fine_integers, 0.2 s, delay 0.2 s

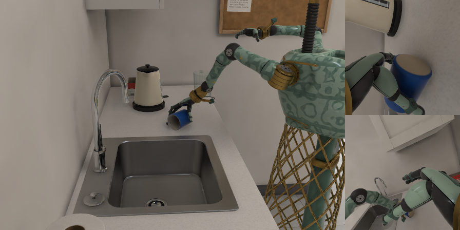R 374 -77 1306, -35 90 -26, 90 40 18, 81, tips 13 -10 103, 18 89 104, 3 90 105. L 512 260 951, 0 47 -88, -100 0 0, 81, tips 13 22 97, 18 -101 97, 3 -101 99. Camera -435 1396 1566, 61 -70 -37, -75 -66 0
37354,-7710,130614,-9507,-17029,-9537,8060,1260,-1025,10333,1784,8896,10429,338,8952,10528,51182,25980,95117,-19447,19463,4943,8060,1274,2199,9665,1752,-10059,9701,315,-10095,9888

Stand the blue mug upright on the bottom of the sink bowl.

37343,-7564,130624,-9509,-17030,-9536,8060,1259,-1023,10334,1784,8896,10429,337,8951,10528,51060,26619,95152,-21509,20692,1911,8060,1205,2273,9597,1744,-10052,9707,317,-10099,9881
